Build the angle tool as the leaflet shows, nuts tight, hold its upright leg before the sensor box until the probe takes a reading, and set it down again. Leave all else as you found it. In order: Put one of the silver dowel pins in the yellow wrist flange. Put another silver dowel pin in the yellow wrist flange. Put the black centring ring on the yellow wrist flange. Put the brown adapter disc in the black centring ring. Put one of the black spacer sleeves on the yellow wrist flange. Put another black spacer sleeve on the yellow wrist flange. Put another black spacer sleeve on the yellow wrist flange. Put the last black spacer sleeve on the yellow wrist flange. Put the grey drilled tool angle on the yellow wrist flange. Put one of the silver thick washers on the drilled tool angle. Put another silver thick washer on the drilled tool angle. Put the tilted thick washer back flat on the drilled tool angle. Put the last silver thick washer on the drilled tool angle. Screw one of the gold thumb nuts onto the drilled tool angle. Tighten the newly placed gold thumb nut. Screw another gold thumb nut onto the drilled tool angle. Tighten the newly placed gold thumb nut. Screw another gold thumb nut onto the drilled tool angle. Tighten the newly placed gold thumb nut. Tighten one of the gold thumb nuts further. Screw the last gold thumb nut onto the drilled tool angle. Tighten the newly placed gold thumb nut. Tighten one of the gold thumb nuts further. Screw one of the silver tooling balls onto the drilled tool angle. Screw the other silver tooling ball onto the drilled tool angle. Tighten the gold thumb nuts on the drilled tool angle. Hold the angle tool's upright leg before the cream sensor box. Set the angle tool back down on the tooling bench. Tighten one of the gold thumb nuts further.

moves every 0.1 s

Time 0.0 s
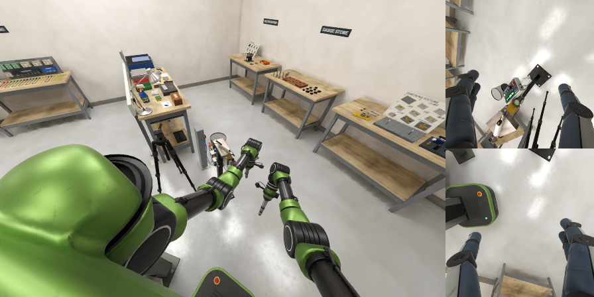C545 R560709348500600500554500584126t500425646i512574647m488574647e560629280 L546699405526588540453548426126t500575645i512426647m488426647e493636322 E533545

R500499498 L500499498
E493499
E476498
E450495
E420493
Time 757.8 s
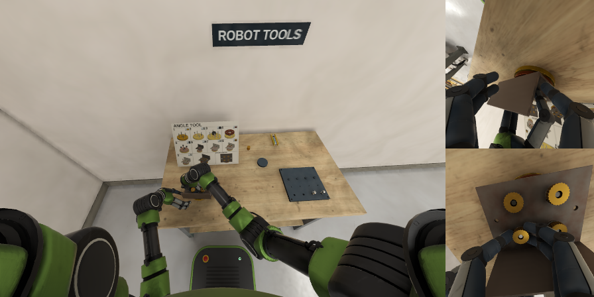C551 R456705336501600500599499489015t500483643i512514645m488516646e530652270 L446701321561577518441529575069t500544645i512458646m488458646e454655217 E500552

R500499499500503501500
Rm500473488
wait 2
Rt500522489i500482492m500479491
Rt500508497i500494498m500493498
R500498498t500499500i500501500m500501500
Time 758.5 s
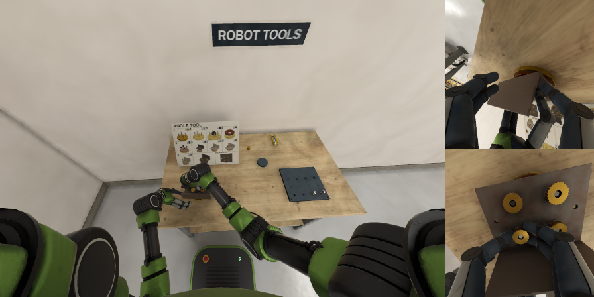C551 R455705336500600500599500488016t500482643i512515646m488516646e530652270 L446700321561577518441529575069t500544645i512458646m488458646e454655217 E500552

Rt500498500i500502500m500502500
Rt500497500i500502500m500503500
R500499499500500500500t500497500i500503500m500503500
hold
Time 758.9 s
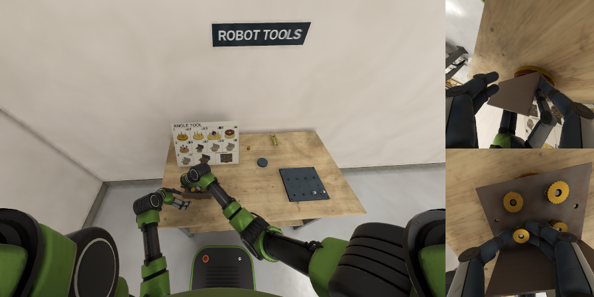C551 R455705336500600500599500488023t500479644i512519646m488520646e531652270 L446700321561577518441529575069t500544645i512458646m488458646e454655217 E500552

Rt500501500i500502499
Rt500501500
R501499499i500500499
R501498499t500498501i500503501m500503500
R500494499t500497501i500504501
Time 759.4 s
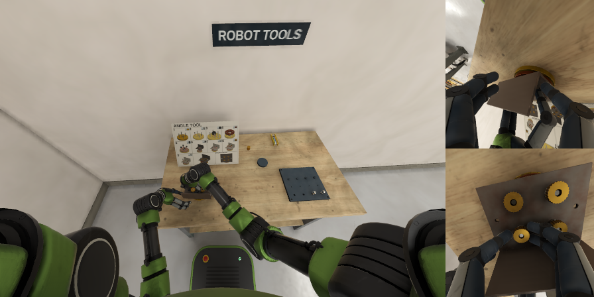C551 R455705336500600500599500488026t500479644i512521646m488522646e531652270 L446701321561577518441529575069t500544645i512458646m488458646e454655217 E500552

R500488500t500496501m500503500
R503483503500498500500t500497501
R508480506500495500500
R513483509500490500500
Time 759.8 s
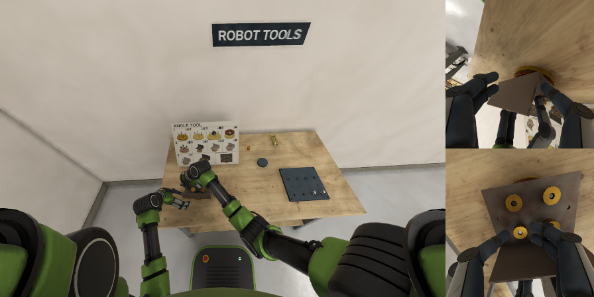C551 R456700337500600500600500491032t500475645i512524646m488524646e530651271 L446700321561577518441529575069t500544645i512458646m488458646e454655217 E500552

R515489511500485500500t500499500
R516495511500481500500
R516498511500478500500
R515499510500476500500
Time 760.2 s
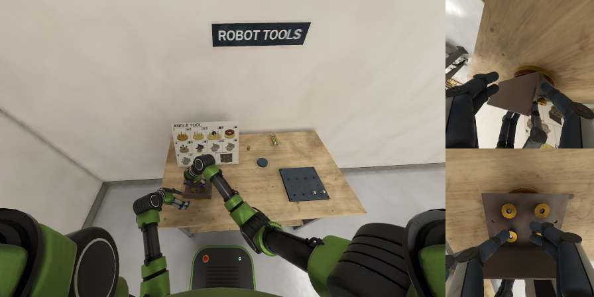C551 R461698341500600500599500511032t500474645i512524646m488524646e531650274 L446701321561577518441529575069t500544645i512458646m488458646e454655217 E500552

R515499509500475500500
R513499509500475500500
R512499507500476500500
R510499506500476500500
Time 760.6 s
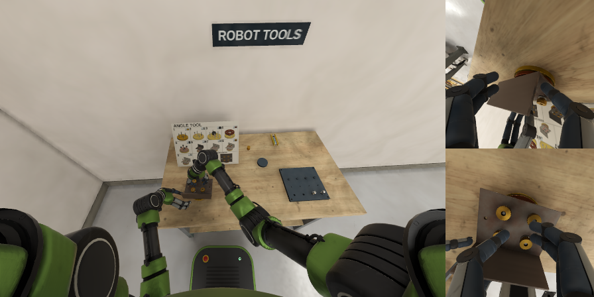C551 R465698344500600500593500537032t500474645i512524646m488524646e530648279 L446700321561577518441529575069t500544645i512458646m488458647e454655217 E500552

R508499505500476500500
R507499504500475500500
R507498504500475500500
R507498504499476500500
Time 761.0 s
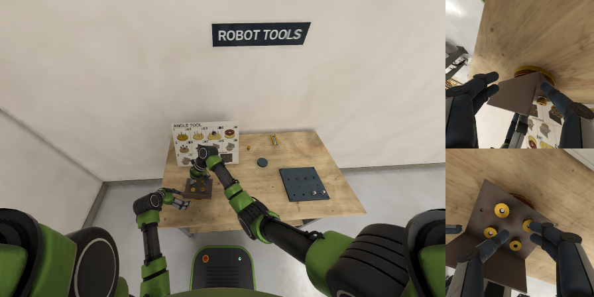C551 R467698346500600501579500561032t500474645i512524646m488524646e528646283 L446700321561577518441529575069t500544645i512458646m488458646e454655217 E500552

R507499504499476500500
R507499504499477500500
R506499503500478500500
R506499503500480500500
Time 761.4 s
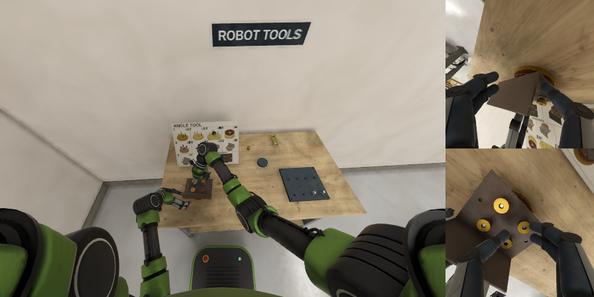C551 R469698347500600500562500579032t500474645i512524646m488524646e526643287 L446701321561577518441529575069t500544645i512458646m488458646e454655217 E500552

R505499502500483500500
R504501502500487500500
R503503501500491500500
hold
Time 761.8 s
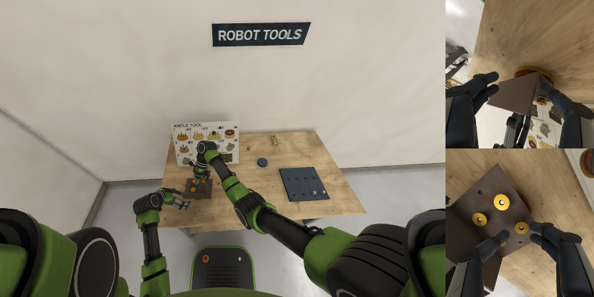C551 R470699348500600500550500587032t500474645i512524646m488524646e525641290 L446700321561577518441529575069t500544645i512458646m488458647e454655217 E500552

R501501499500497500500
R501500499
hold
R501499499
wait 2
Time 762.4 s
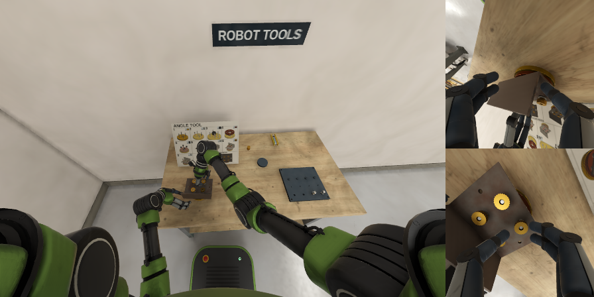C551 R470699348500600500548500588032t500474645i512524646m488524646e525641290 L446700321561577518441529575069t500544645i512458646m488458646e454655217 E500552

R501500499
R500502499
R500505499
R500508499
R500510499
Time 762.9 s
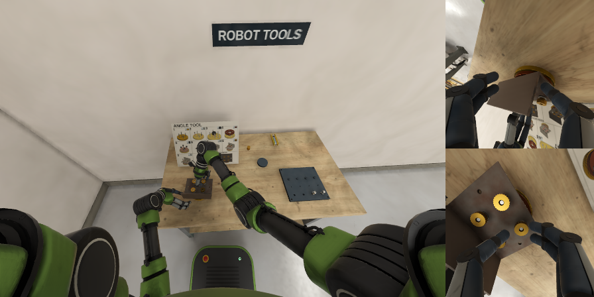C551 R470700348500600500548500587032t500474645i512524646m488524646e525640291 L446700321561577518441529575069t500544645i512458646m488458646e454655217 E500552

R500511499
R500509499
R501507499
hold
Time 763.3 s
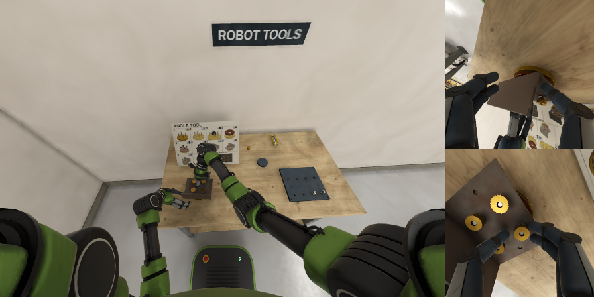C551 R470704348500600500548500587032t500474645i512524646m488524646e524640291 L446700321561577518441529575069t500544645i512458646m488458647e454655217 E500552

hold
R501500499
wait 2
Rt500504500i500496500m500496500
hold
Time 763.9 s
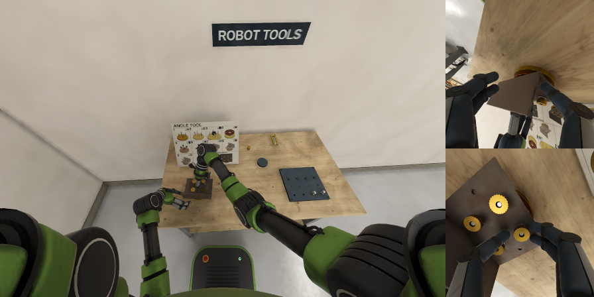C551 R470704348500600500548500587031t500475645i512523646m488524646e524640291 L446700321561577518441529575069t500544645i512458646m488458647e454655217 E500552

Rt500504500m500496500
Rt500504500i500496500m500496500
Rt500504500m500496500
Rt500504500i500501500m500496500
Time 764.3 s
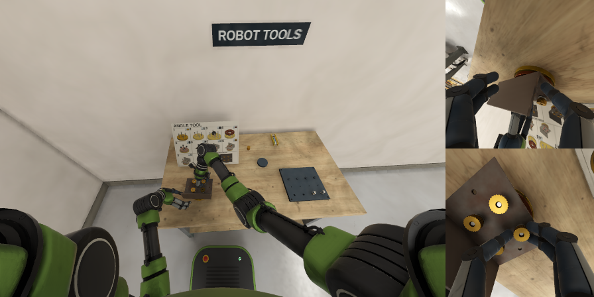C551 R470704348500600500548500587021t500481645i512519646m488518646e524640291 L446700321561577518441529575069t500544645i512458646m488458646e454655217 E500552

Rt500504500m500495500
Rt500502500m500501500
R501500499500504500500t500506498i500494499m500495498
R501500499500511500500t500512495i500488497m500489496
R500500500500522500500t500517492i500485495m500484494
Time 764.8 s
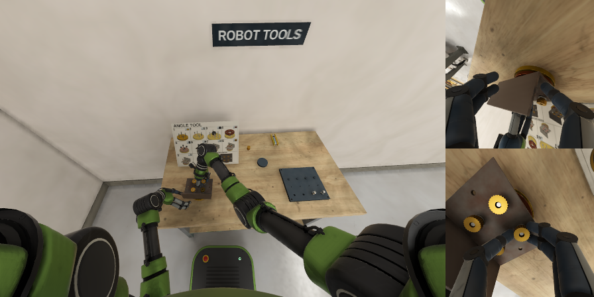C551 R470704348500600500551500586017t500484645i512518646m488517646e525641290 L446700321561577518441529575069t500544645i512458646m488458646e454655217 E500552

R500499500500534500500t500511495i500491497m500489496
R500499500501543500500m500491497
R500499500501550500500
R500499501501553500500
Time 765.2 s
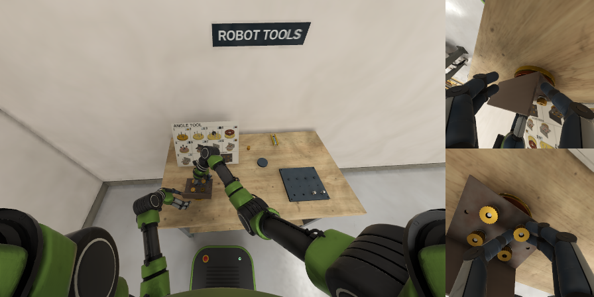C551 R470704348501600500577499564016t500484644i512518646m488516646e529645285 L446700321561577518441529575069t500544645i512458646m488458646e454655217 E500552

R500499501500555501500t500512495i500491497m500490496
R500499501500555501500t500514495i500490497m500489496
R501498502501555501500t500516493i500488496m500487495
R501498502501554501500
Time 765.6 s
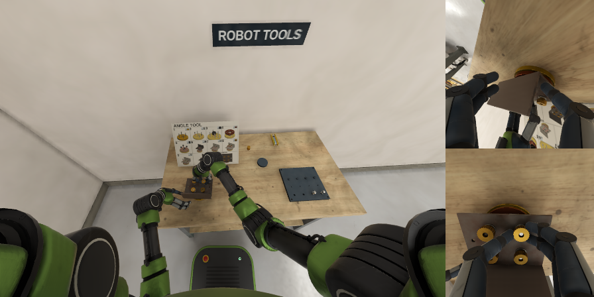C551 R469704349501600499600499502016t500484644i512517646m488516646e533650277 L446700321561577518441529575069t500544645i512458646m488458646e454655218 E500552

R501499502501553501500i500488496
R501499502501547501500
R501499501501538500500
R502499501501527500500
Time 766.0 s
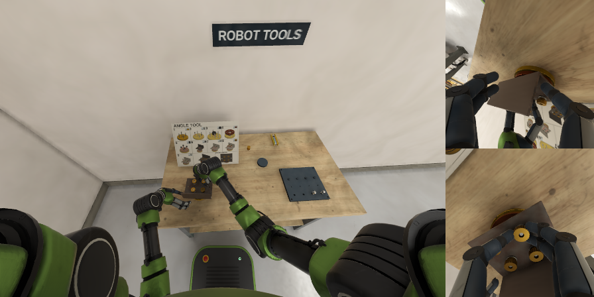C551 R470704349500600499589500455016t500484644i512517646m488516646e535653271 L446700321561577518441529575069t500544645i512458646m488458646e454655218 E500552

hold
hold
hold
hold
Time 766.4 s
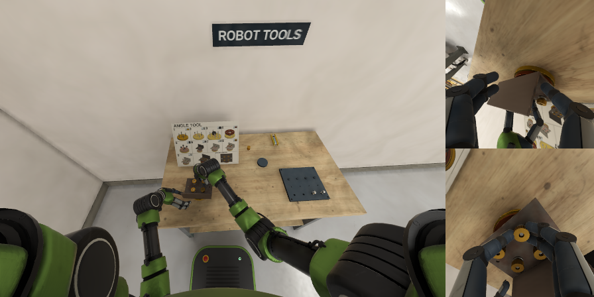C551 R469704350500600500580500440016t500484644i512517646m488516646e535653270 L446701321561577518441529575069t500544645i512458646m488458646e454655218 E500552

hold
R502498500t500508497i500494498m500493498
Rt500501500i500499500m500499500
Rt500498500i500501500m500501500
Rt500497500i500502500m500502500
Rt500497500i500503500m500503500
